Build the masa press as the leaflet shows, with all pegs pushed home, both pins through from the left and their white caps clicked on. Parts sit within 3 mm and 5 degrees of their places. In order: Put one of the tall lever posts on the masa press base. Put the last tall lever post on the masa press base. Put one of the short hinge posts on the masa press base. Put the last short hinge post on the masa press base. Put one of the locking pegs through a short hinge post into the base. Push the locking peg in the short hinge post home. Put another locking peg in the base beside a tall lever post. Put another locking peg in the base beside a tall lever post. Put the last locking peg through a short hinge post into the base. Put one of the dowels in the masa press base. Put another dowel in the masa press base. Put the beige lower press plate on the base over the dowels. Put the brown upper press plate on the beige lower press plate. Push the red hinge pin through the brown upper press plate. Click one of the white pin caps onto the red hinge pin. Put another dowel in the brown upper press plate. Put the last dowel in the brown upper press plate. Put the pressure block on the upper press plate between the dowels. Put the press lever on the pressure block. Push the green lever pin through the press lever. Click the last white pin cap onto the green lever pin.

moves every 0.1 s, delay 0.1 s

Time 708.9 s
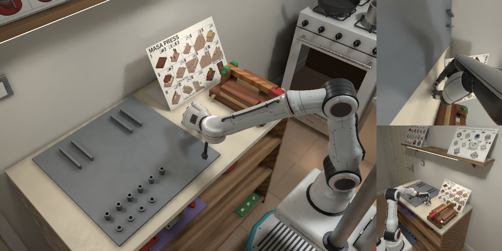C545 R519761518537569563413500550012t523543676i523589678m509563590r486561580l469559573e618667451

R502497503488500507500m500500503r500499502
R503496503487501508500m500500503r500499502l501500502
R503496503487501508500i499501500r500499502
R503497503487500508500i499501500l500500501
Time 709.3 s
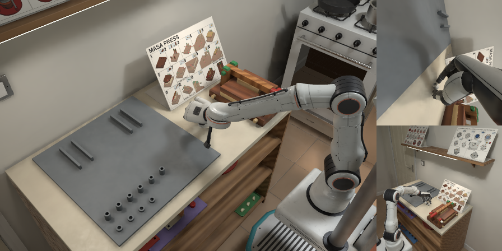C545 R519760518529582549414500551012t522543676i523590678m510563594r486559583l469557576e625665452

R503497503488500508500m500499502r500500502l500500501
R503497503488500508500
R502498503488500508500m500500503r500500503l500500502
R503498504487501508500m500500503r500499502
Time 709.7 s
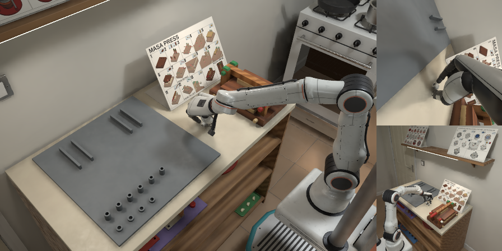C545 R519760519519593533414500551012t522543676i522591678m510562596r486559586l469557577e630664452

R504498504487501507500r500499502l501499502
R503498504487500508500
R503499503488500508500
R504499503488501508500
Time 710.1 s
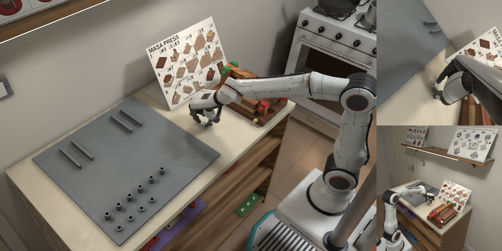C545 R520760519509599515414500551012t522543676i522591678m510562598r486558588l470556579e633664453

R503499503488501508500m499500502r500500502l500500502
R503499504488501508500
R503500504487500507500t500499500m499500503r500500503l500500502
R503501503487500508500m500500503r500500503l500500502
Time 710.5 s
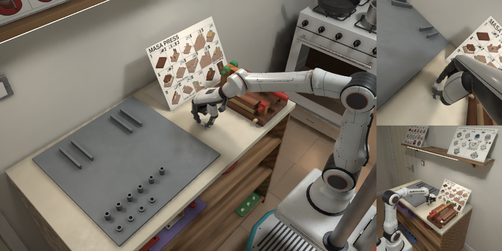C545 R520760520498600497414500552012t522543676i522591678m509562600r486558590l469556581e633664455

R503501503488501508500m500500503r500500503l500500502
R503500502489501507500i499500500m500500503r500499502l500500502
R502501502490500506500m500500503
R502501501492500505500l501499501
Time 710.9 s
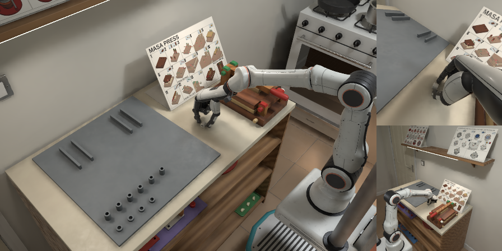C545 R520760520488597480414500552013t522542676i522591678m509561604r486557593l469556583e633664457

R502501501494501504500
Rt499500501
R501501499498500501500
hold
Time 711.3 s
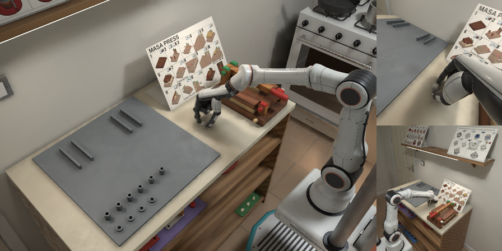C545 R520760520484596475415500552012t521543677i522591678m509561605r486557593l470555584e632664458

R501502499500500500500
hold
R500504498500501500500t500499500
R500506497500502500500
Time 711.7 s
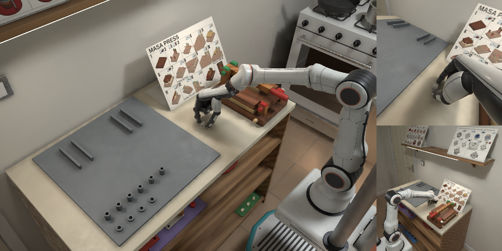C545 R520760520484595475415500553012t521543677i522591678m509561605r486557593l470555584e632664458

hold
Rt500499500
Rt501499500
hold
Rt501498500
hold
Rt501501501i500496500r500500501l500500501
Rt501503501i501494500
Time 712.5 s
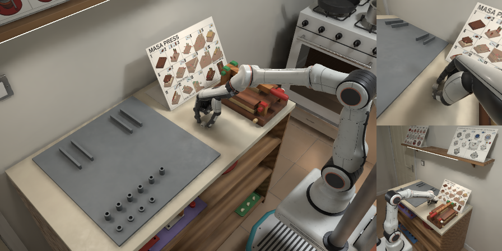C545 R520760520484596475416500554012t521542676i522591678m509561605r486557593l470555584e633664458

Ri501494500
Rt501505500i501494500
Rt500506500i500494500
Rt501502499i500498499
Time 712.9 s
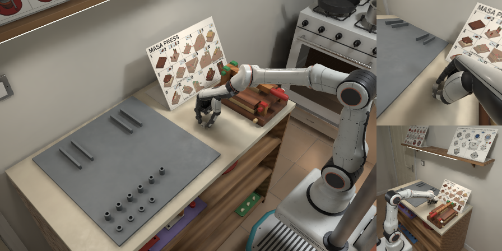C545 R521760520484596475416500554007t521544677i523584679m509561605r486557594l470555585e633664458

Rt501510497i501491497m500500499r500501498l500500498
Rt502519494i503484494m500500496r500500496l501500496
Rt503525492i504478492m500500495r500500496
Rm500500495r500500496l501501496
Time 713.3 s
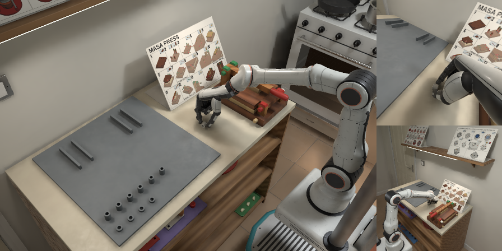C545 R521760520484595475416500554005t521545677i523582678m509562603r486557591l470555582e633664458

Rm500500495r500500496l501501496
Rm500500496r500500496
R499503499m500500496r500501496l500501497
R499500499m500500496r500501496l500501497
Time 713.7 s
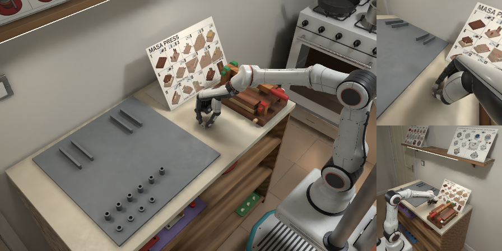C545 R521760520484595475416500554005t521546676i523582678m509562597r486557586l471556577e633664458

R500497499
R500493499m500500496r499501496l500501497
R501490499t503517496i502485495m500501496
R501489499t502511498i500491497r499501497
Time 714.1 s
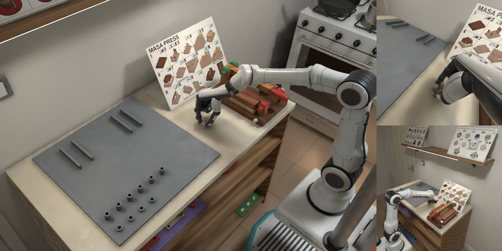C545 R520758520484595475416500554005t521546676i523582678m509562592r486558582l470558574e633664457

R501489499m500502498r500502498l499501499
R501488499
R501488500t502511497r500502499
R501488500
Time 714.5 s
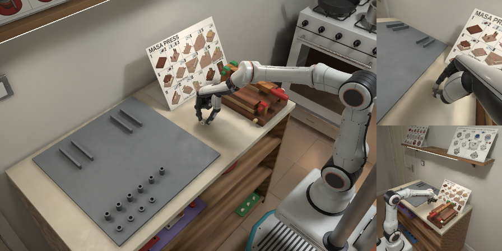C545 R520754519484595475416500554006t521546677i522583678m509564589r486560579l468559572e634664456

R501493500
R501497500
hold
hold
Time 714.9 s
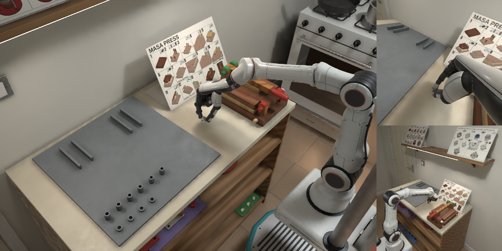C545 R520751520484595475416500554006t521546677i522583678m509564589r486561579l468559572e635664456

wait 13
Rt501510497i502490497l501500500
hold
hold
hold
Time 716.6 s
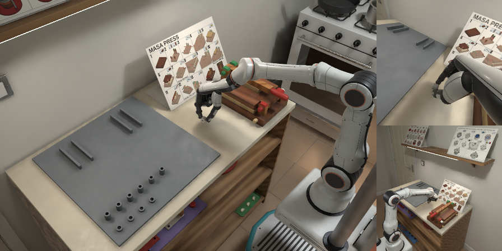C545 R520751520484595475416500554007t521546677i523583678m509564589r486561579l469559572e635664456

hold
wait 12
R501492501
R502485502
R503476505t500512497i501488496
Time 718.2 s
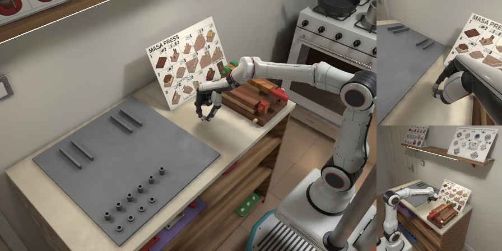C545 R520748520484595475416500554007t521546677i523583678m509564589r486561579l469559572e635663456

R504471508501501501500t500510497i501490496
R506468513502501502500t501512497i502489496
R509470516502501503500t502510498i502490497
R514475522503501504500
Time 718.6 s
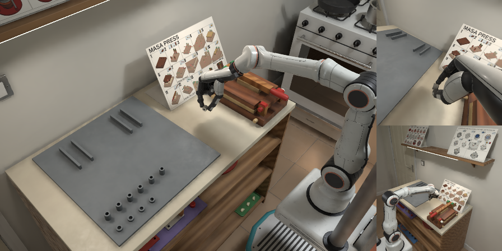C545 R523736525481596478417496555007t520546677i523583678m509564589r486561579l469559572e638663454

R517480526504501506500
R519482528504501507500t501512497i501488497
R520483528505502507500t502514496i502486496
R521483528505502507500t502516495i502484494
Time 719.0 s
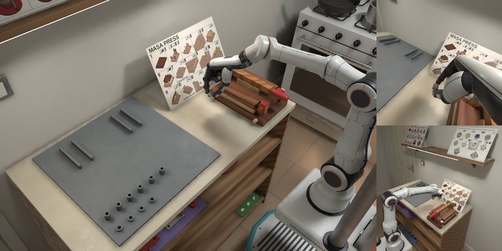C545 R530728538471595484418485556006t521546677i523583679m509564589r486561579l469559572e640663453

R520483529505502507500t502518494i503482493
R519483530505502507500t502520493i503480492
R518483530505502507500t503522493i504478492
R518484530505502507500
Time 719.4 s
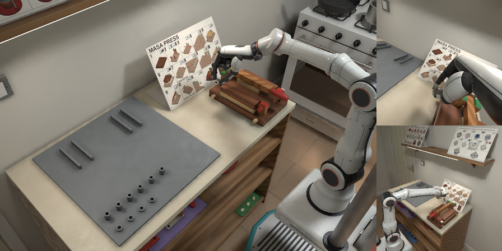C545 R537720551461592492422472556006t521546676i523582678m509564589r486561579l469559572e641663453

R519485531505502507500
R521489531505502507500t503522493
R523492531505503507500
R524496530506503508500
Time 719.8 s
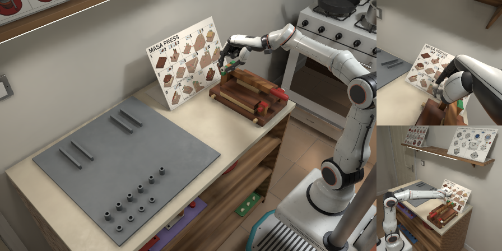C545 R545715565452588500427460556005t521546676i524582678m509564589r486561579l469559572e641663456

R525499529506502508500
R525502529506502508500
R526502529506503508500
R526503529505503508500
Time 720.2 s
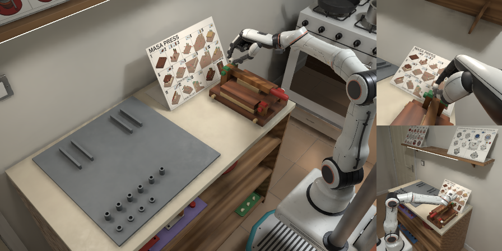C545 R555715579442581509435447554005t521546676i524582678m509564589r486561579l469559572e641664461

R525503529505502508500
R523505527505502508500
R522507524506502508500
R517514519506502508500
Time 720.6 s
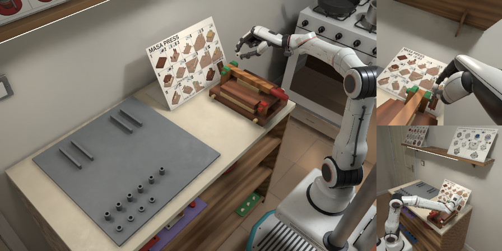C545 R565717591433572517443435551005t521546676i524582678m509564589r486561579l469559572e642666470

R511522515505502508500
R505529509504501507500
R502531504503501506500
R500525499502501504500
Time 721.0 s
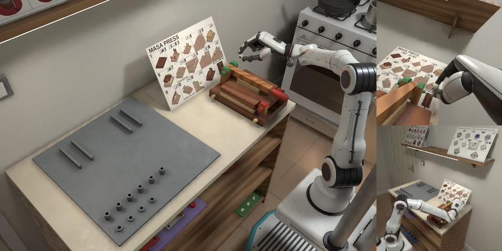C545 R568727596426563523452426547005t521546676i524582678m509564589r486561579l469559572e642668478

R499517497501500502500
R499508497t504516496i502485495
R500503499t503510498i500491497m500500499r499501499
Rt503511497i500489496
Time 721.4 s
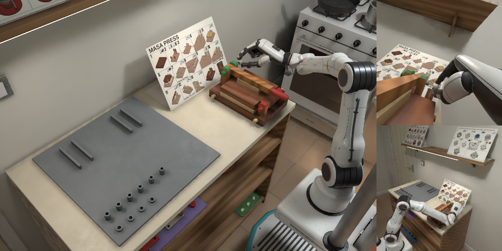C545 R568732596425562524453425547006t522546677i523583678m509564589r486561579l469559572e642669480

Rt502510497i501490497
hold
hold
R500499498m500500501
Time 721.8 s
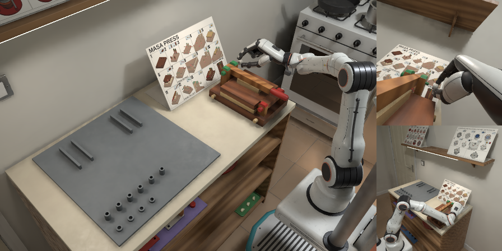C545 R568732596425562523453425547006t522546676i523583678m509564588r485561579l469559572e642669480

R499499497
hold
R500499499
hold
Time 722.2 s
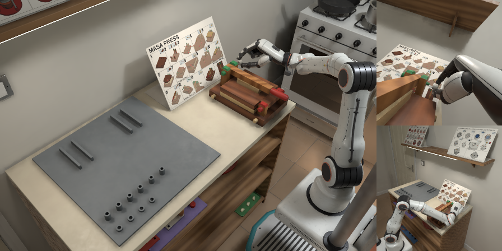C545 R567732595425562523453425547006t522546676i523583678m509564589r485561579l469559572e642669480

hold
R499499498501499499500
R497499497
R496500497501499499500
R497500497t500510498
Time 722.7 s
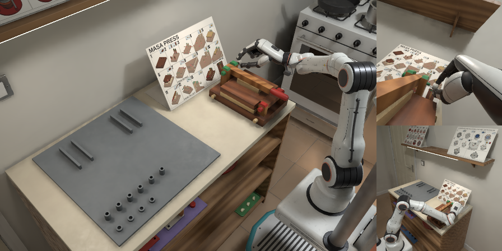C545 R566732595426563523451425545006t522546676i523583678m509564589r485561579l469559572e642669480

R498500497
R498500498
R498500499
R499500499
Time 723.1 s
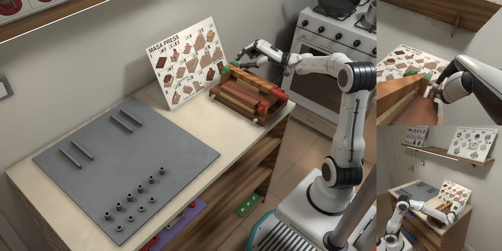C545 R565733594426563523451425545006t521546677i523583678m509564589r485561579l469559572e641669480

hold
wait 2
R500498498
R500498497500500501500
R500498497
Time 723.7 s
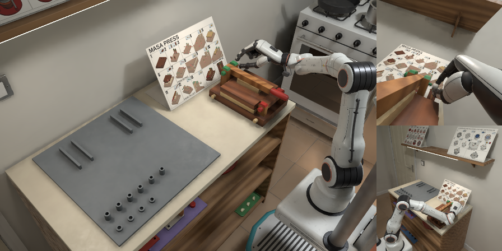C545 R565732594425562523451425545006t521546677i523583678m509564589r485561579l469559572e641669479

R500498497
hold
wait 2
R500499499
R499499499
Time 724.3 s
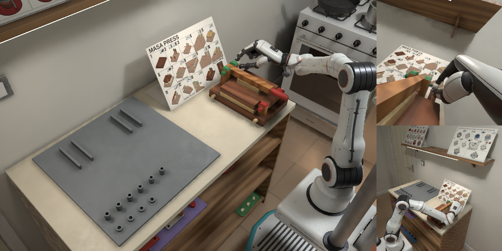C545 R565732593425562523452425545006t521546677i523583678m509564589r485561579l469559572e641669479

R499499498
hold
hold
R500499499
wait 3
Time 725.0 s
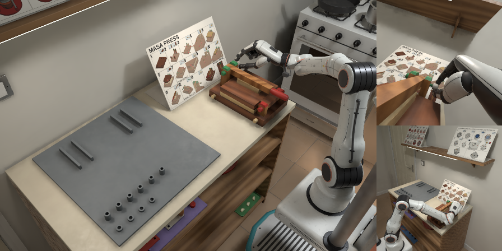C545 R564732593425562523452425545006t521546677i523583678m509564589r485561579l469559572e641669479

hold
R500499499
hold
R499499499
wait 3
R500499498
hold
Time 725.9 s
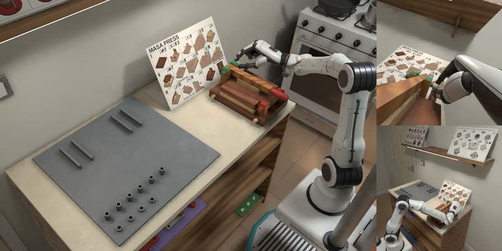C545 R564732593425562523452425545006t521546677i523583678m509564589r485561579l469559572e641669478

R500500498
hold
hold
R500499499
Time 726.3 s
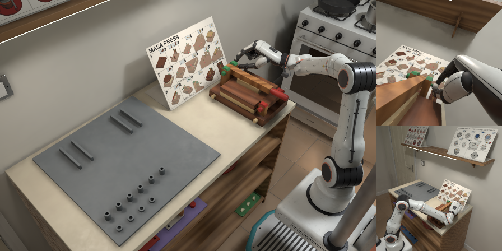C545 R564732592425562523452425545006t521546677i523583678m509564589r485561579l469559572e641668478

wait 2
R500499499
R499499498
R499499497
R499499497
hold
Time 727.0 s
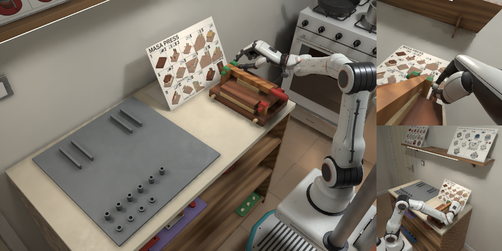C545 R563732592425562523452425545006t521546677i523583678m509564589r485561579l469559572e641668478

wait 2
R500499499
R499499498
hold
R499498498
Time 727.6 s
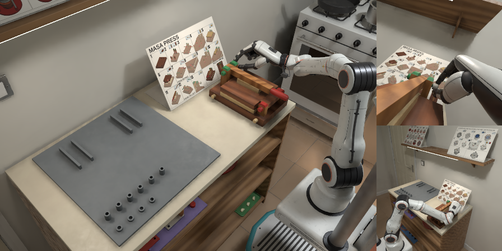C545 R563732591425562523452425545006t521546677i523583678m509564589r485561579l469559572e641668478

hold
hold
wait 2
R500500498
hold
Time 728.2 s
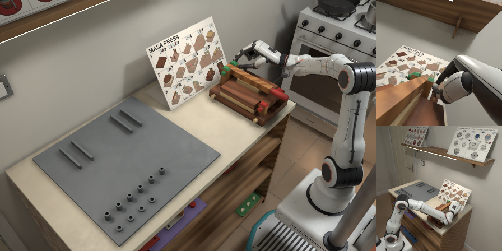C545 R563732591425562523452425545006t521546677i523583678m509564589r485561579l469559572e641668477

R500499498
hold
hold
hold
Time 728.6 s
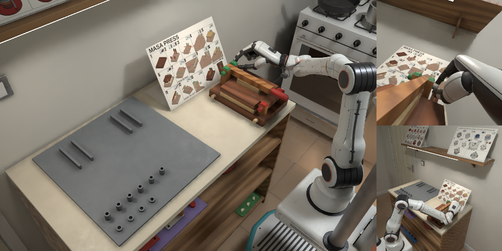C545 R562732591425562523452425545006t521546677i523583678m509564589r485561579l469559572e641668477

Rt500505499i500495499
Rt499500500i500499500
Rt500499500i500501500
Rt500498500i500501500
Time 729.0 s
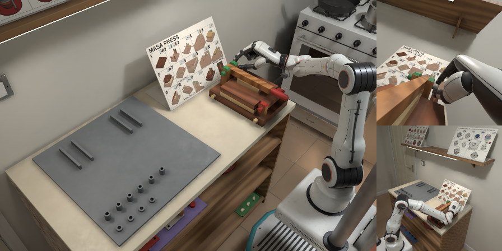C545 R562732591425562523452425545008t521545677i523584679m509564589r485561579l469559572e641668477

Rt501498500i500502500
Rt501497500i500503500
Rt500497500i499506500m500497504r500498505l501498504
Rt500499499i499505499m500499505
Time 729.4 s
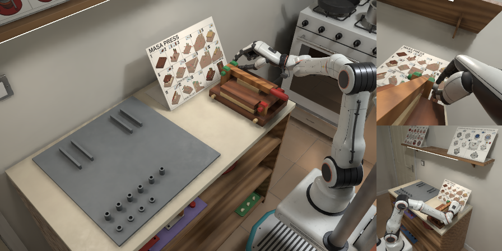C545 R562732591425562523452425545013t521541677i522588679m510563590r485560580l469559573e641668477

Rm499499510r500498510l501497508
Rt500501500m499501507r500498507l500499505
Rm500500504r500500505l500500504
Rm500500503r500500503l501500502
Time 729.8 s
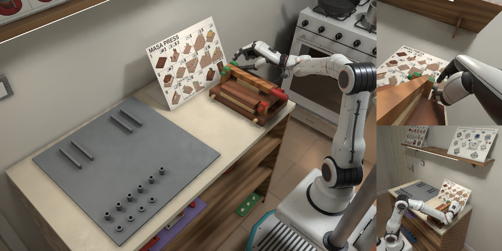C545 R562732591425562523452425545014t521542677i522592678m509563599r486558590l469556581e641668477

Rm500500503r500500503l501500502
Rm500500503l501500502
Rm500500503r500499502l500500502
Rm500500503
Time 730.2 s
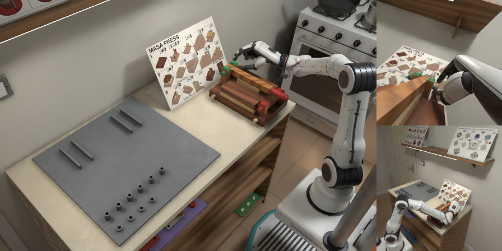C545 R562732591425562523452425545014t521542677i522592678m509562603r486558593l470556583e641668477

Rl501499501
R503497499t500494500i499505500m500500502
R508493499t500488500i499511500
R513489498500499499500t500484500i500516500
